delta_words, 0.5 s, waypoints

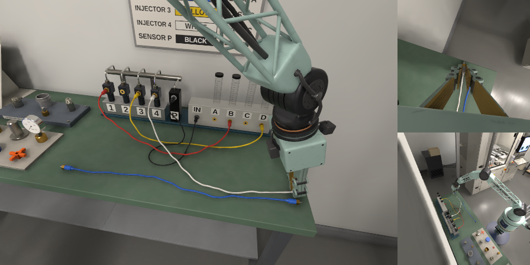R 298 480 373, 35 93 6, 3 5 -100, 12. Base. Camera 508, 2 61 79, 100 -3 0

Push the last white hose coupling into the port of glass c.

R left 14 up 52 away 23 ccw 14 close 12 B500500500
